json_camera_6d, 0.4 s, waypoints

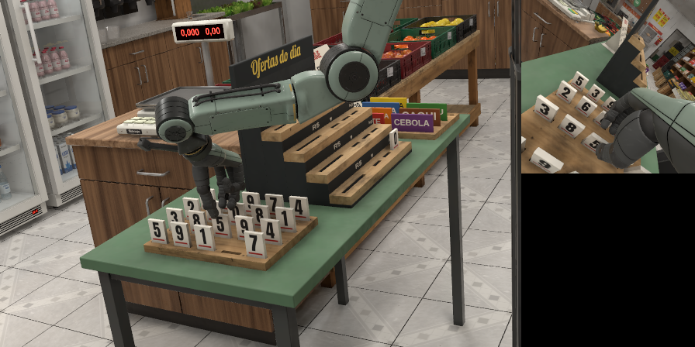R -88 70 1459, 13 94 32, 51 -34 79, 28, tips 20 33 149, 31 80 150, 8 80 150, -13 48 80. Base. Camera 1391, -13 -94 -32
{"arm": {"position": [-0.088, 0.070, 1.459], "rotation": [-0.853, -0.060, 0.519, 0.506, -0.343, 0.791], "gripper": 0.028, "thumb": [0.020, 0.033, 0.149], "index": [0.031, 0.080, 0.150], "middle": [0.008, 0.080, 0.150], "ring": [-0.013, 0.048, 0.080]}, "base": [0.000, 0.000, 0.000]}

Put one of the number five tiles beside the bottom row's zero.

{"arm": {"position": [-0.087, 0.087, 1.464], "rotation": [-0.842, -0.070, 0.535, 0.524, -0.350, 0.777], "gripper": 0.028, "thumb": [0.020, 0.033, 0.149], "index": [0.031, 0.079, 0.150], "middle": [0.008, 0.080, 0.150], "ring": [-0.013, 0.048, 0.080]}, "base": [0.000, 0.000, 0.000]}
